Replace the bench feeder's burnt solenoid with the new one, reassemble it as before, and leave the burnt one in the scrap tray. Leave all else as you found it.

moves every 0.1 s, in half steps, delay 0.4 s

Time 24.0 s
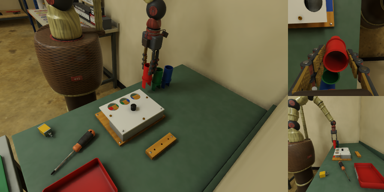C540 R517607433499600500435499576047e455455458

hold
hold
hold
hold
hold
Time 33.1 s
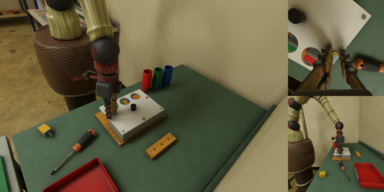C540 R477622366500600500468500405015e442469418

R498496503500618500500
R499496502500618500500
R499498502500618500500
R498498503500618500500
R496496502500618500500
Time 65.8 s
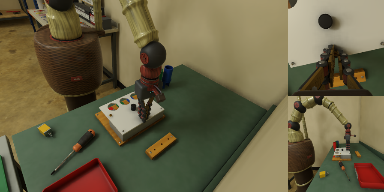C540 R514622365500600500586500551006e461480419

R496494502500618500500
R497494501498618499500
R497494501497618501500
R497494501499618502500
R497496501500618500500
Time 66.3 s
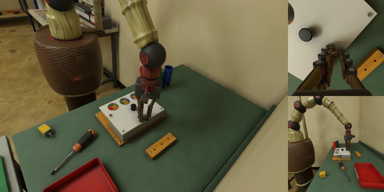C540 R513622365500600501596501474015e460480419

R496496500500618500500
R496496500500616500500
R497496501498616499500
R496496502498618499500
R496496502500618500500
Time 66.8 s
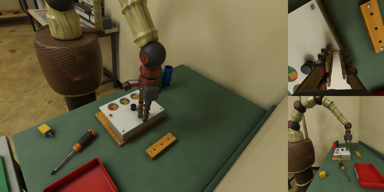C540 R513622365500600500518500402015e460479419

R496496502500618500500
R498498503500618500500
R498496503500618500500
R496496502500618500500
R497496501500616500500
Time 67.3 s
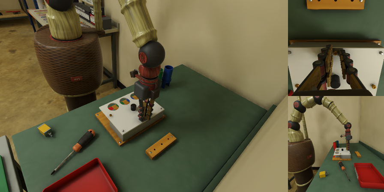C540 R513622365500600500420500440015e460479419

R498496503500616500500
R499496502498618499500
R499496502497618501500
R499496502500618500500
R499496502500618500500
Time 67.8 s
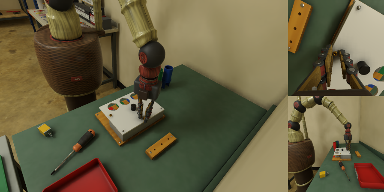C540 R513622365500600500411500546015e460479419

R497498501500618500500
R499500502498610499492
R499500502498568499500
R499500502500524500500
R497500501
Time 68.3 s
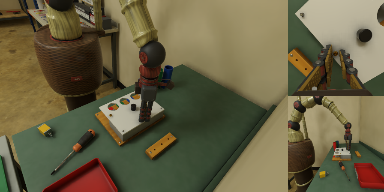C540 R513622365500600500503500600015e460479419

hold
R496498502500500500500
hold
hold
hold
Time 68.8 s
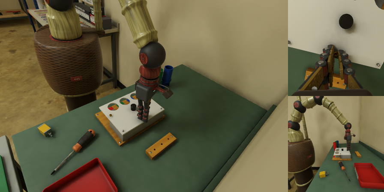C540 R513623365500600500553500585008e460480419

R496498502500450500500
R496498502500400500500
R496498502500382500500
R494498501500382500500
R494498501502382501500
R494498501502382501500
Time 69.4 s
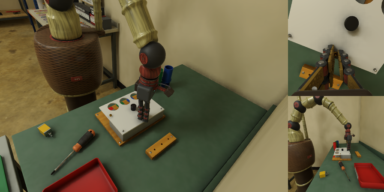C540 R513623365500600500530500595007e460480419

R494498501500382500500
R496498500501382498500
R496498500502382501500
R497498501502382501500
R497498501500382500500
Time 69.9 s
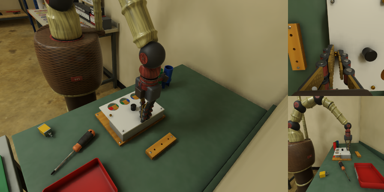C540 R513623365500600500427500569007e460480419

R497498501500382500500
R497498501500382500500
R497498501502382501500
R497498501502382501500
R497498501500382500500
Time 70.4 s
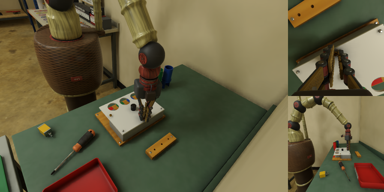C540 R513623365500600500407500464007e460480419

R497498501501382498500
R497498501500382500500
R496498502500382500500
R496498502500382500500
R496498502500382500500
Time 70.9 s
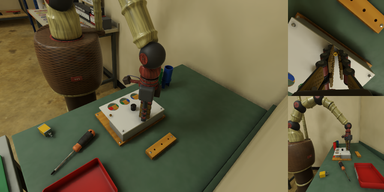C540 R513622365500600500492500400007e460480419

R496498502500382500500
R496498502500382500500
R496498502500382500500
R496498502500382500500
R496498502500392500508
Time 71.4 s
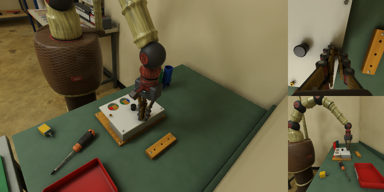C540 R514622365500600500586500449007e460480419

R496498502500434500500
R496498502500486500500
R497498501500546500500
R497496501500594500500
R496496500500616500500
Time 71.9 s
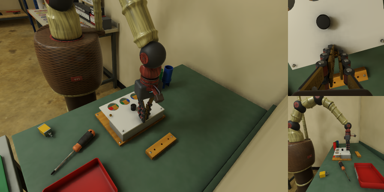C540 R513622365500600500587500549007e460480419

R497494498500620500500
R498494499500618500500
R497494501500618500500
R497494501499618502500
R497496501497618501500
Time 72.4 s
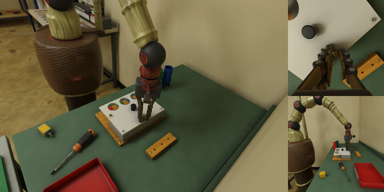C540 R513622365500600500599500485015e460480419

R497496501498618499500
R496496502500618500500
R496496502500616500500
R496498502500616500500
R496496502500618500500
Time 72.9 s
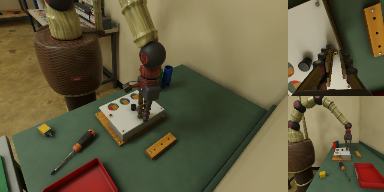C540 R513622365500600500529500404015e460480419

R497496501500618500500
R497496501500618500500
R496496502500618500500
R496496502500618500500
R496496502499618502500
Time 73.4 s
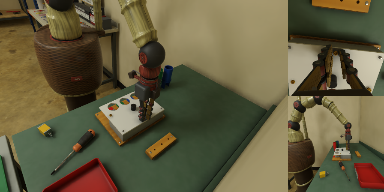C540 R513622365500600500427500432015e460479419

R498496503499616502500
R499496502498616499500
R499496502498618499500
R498496503500618500500
R499496502500618500500
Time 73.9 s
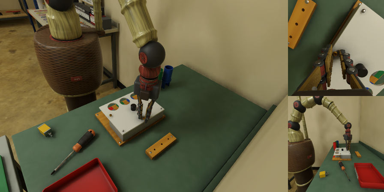C540 R513622365499600500407499536015e460479419

R499498502498618499500
R499498502498618499500
R497498501500610500492
R497498501500568500500
R497500501500524500500
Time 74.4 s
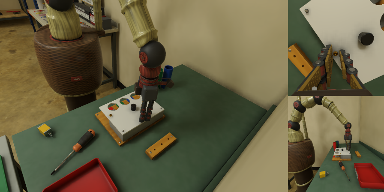C540 R513622365500600500491500600015e460479419

hold
hold
R498498503500500500500
hold
hold
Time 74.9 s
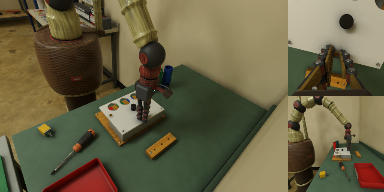C540 R513622365500600500553500585014e460480419

R496496502500500500497
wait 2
R496496502500450500500
R496496502500400500500
R496496502500384500500
R494496501500382500500
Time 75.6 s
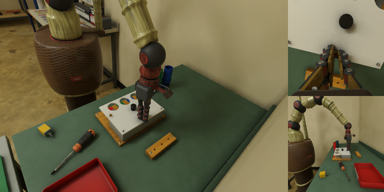C540 R513623365500600500553500585008e460480419

R494496501502382501500
R494496501502382501500
R496496500503382499500
R496496500501382498500
R496496500500382500500
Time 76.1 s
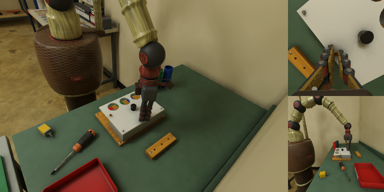C540 R513623365500600499475501597007e460480420

R497498501500382500500
R497498501502382501500
R497498501502382501500
R497498501500382500500
R497498501500382500500
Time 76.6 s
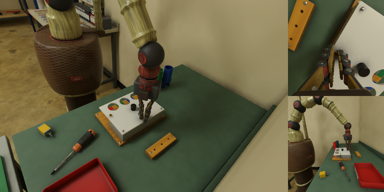C540 R513622365501600500402501519007e460479419

R497498501500382500500
R497498501500382500500
R497498501500382500500
R496498502500382500500
R496498502500382500500
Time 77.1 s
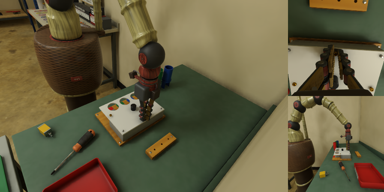C540 R513622365500600500440500420007e460480419

R496498502500382500500
R496498502500382500500
R496498502500382500500
R496498502500382500500
R496498502502382501500
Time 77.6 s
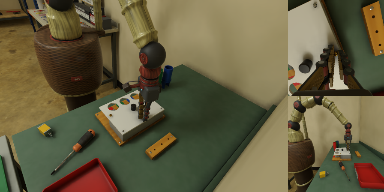C540 R513622365500600500546500411007e460480419

R496498502502382501500
R496498502500390500508
R496498502500434500500
R496496502500486500500
R496496500500548500500
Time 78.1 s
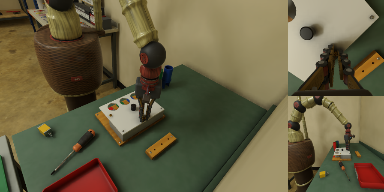C540 R514622365500600500600500503007e460480419

R496496500500596500500
R496494500500616500500
R497494501500620500500
R497494501498618499500
R497496501497618501500
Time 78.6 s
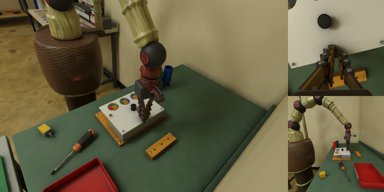C540 R514622365500600500592500538009e460480419

R497496501499618502500
R497496501500618500500
R497496501500618500500
R497496501500618500500
R497496501500616500500
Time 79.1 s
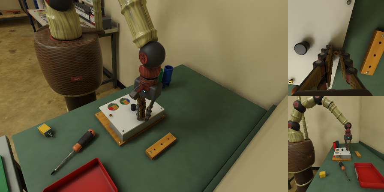C540 R513622365500600500576500435015e460480419

R496496502500616500500
R496496502498618499500
R496496502497618501500
R496496502500618500500
R497496501500618500500
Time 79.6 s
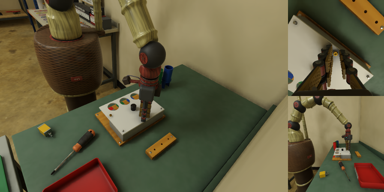C540 R513622365500600500474500403015e460480419

R497496501500618500500
R498496503500618500500
R498496503500618500500
R498496503498616499500
R499496502498616499500
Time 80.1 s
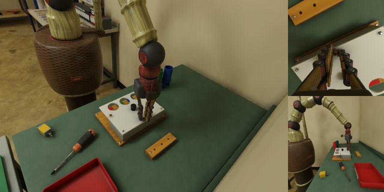C540 R513622365500600500402500481015e460480419

R498496503500618500500
R497496501500618500500
R497496501500618500500
R499498502500618500500
R499498502499610502492
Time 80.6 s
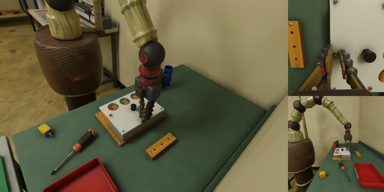C540 R513622365500600500440500580015e460479420

R499498502499568502500
R497498501498524499500
R497498501
hold
R497496501500500500500
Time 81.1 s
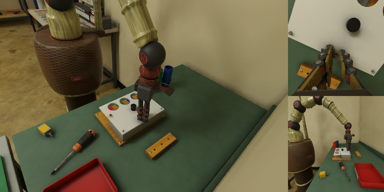C540 R513622365499600500544500590015e460480419

Re517500485
hold
hold
hold
R496496502500450500500
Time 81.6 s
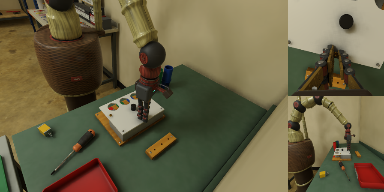C540 R513622365500600500553500585008e460480419

R496496502500402500500
R496496502500384500500
R494496501500382500500
R494496501502382501500
R494496501502382501500
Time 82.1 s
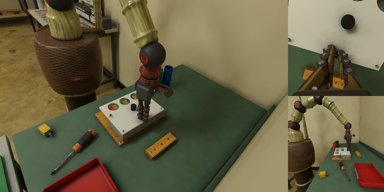C540 R513622365500600500540500592008e461479419

R494496501501382498500
R496496500501382498500
R496496500502382501500
R496496500500382500500
R497496501500382500500
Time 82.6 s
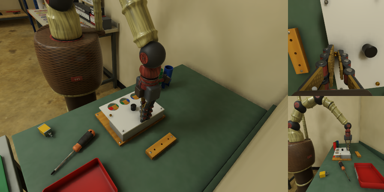C540 R513622365500600500435500576008e460479419

R497496501500382500500
R497496501500382500500
R497496501500382500500
R497496501500382500500
R497496501500382500500
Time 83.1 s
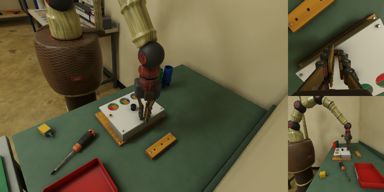C540 R513622365501600500403501475008e460479419

R497496501500382500500
R497496501500382500500
R497496501500382500500
R496496502500382500500
R496496502500382500500
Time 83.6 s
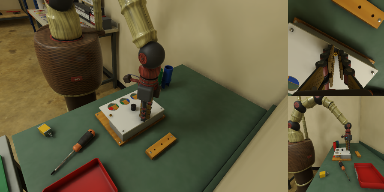C540 R513622365501600500481500402008e460479419

R496496502500382500500
R496496502500382500500
R496496502500382500500
R496496502500382500500
R496496502500390500507
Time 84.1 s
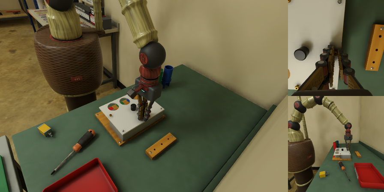C540 R513622365500600500580500440008e460479419

R496496502500434500500
R496496502500486500500
R497496501500548500500
R497496501500596500500
R497494501500614500500
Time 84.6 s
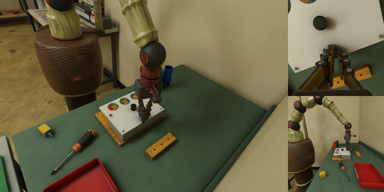C540 R513622365500600500590500544008e460479419

R497494501500616500500
R498496499497618501500
R498496499499618502500
R497496501500618500500
R497496501498618499500
